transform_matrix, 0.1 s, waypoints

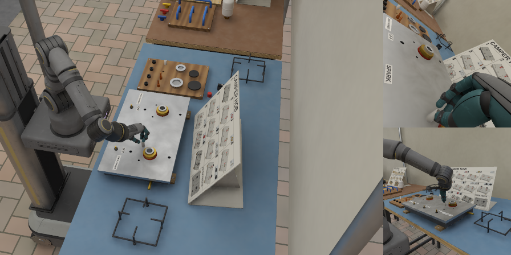R 403 -122 83, 15 14 -98, 69 70 21, 3, tips 13 32 104, 20 48 105, 5 47 104. Base. Camera 713 -1008 1229, -9 65 -76, 98 17 3
matrix: -0.711 0.687 0.152 0.403 0.703 0.696 0.144 -0.122 -0.007 0.209 -0.978 0.083; gripper: 0.003; thumb: 0.013 0.032 0.104; index: 0.020 0.048 0.105; middle: 0.005 0.047 0.104
base: 0.000 0.000 0.000

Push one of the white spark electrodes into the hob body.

matrix: -0.717 0.695 0.049 0.408 0.697 0.716 0.050 -0.117 0.000 0.070 -0.998 0.104; gripper: 0.021; thumb: 0.013 0.022 0.105; index: 0.020 0.056 0.105; middle: 0.006 0.062 0.106
base: 0.000 -0.001 0.000
